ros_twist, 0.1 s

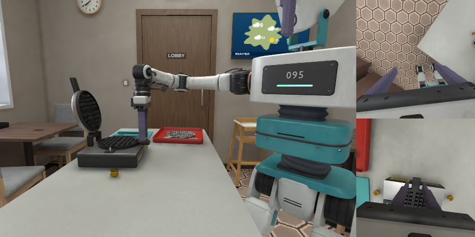R 401 -465 92, 0 0 -100, 68 74 0, 46. L 475 157 387, 0 0 -100, 0 -100 0, 128. Base. Camera 829 217 290, -67 -73 -15, -74 67 1

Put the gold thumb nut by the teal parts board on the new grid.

right_twist: {linear: {x: -0.006, y: -0.028, z: 0.056}, angular: {x: 0.00, y: 0.00, z: 1.13}}
right_gripper: {position: 0.042}
left_twist: {linear: {x: 0.000, y: 0.000, z: 0.000}, angular: {x: 0.00, y: 0.00, z: 0.00}}
left_gripper: {position: 0.128}
cmd_vel: {linear: {x: 0.000, y: 0.000}, angular: {z: 0.00}}
